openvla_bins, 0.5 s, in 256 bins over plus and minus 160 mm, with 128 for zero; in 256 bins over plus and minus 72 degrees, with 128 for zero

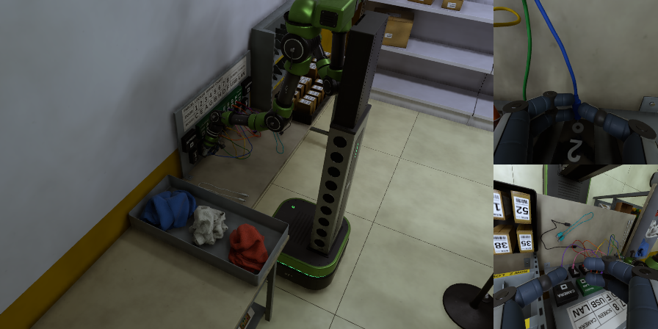R 271 -528 2275, -32 89 32, -20 27 -94, 22, tips 0 -20 130, 12 18 131, -12 19 130. L -188 -56 2182, -4 58 81, -59 64 -49, 3, tips 0 11 127, 12 -10 130, -12 -8 131. Base. Camera 1490, 1 -74 -67

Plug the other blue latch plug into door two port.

128 128 128 128 128 128 44 128 128 128 128 128 128 128 128 128 119 124 131 128 129 127 0 128 128 128 128 128 128 128 128 128 128 128 128
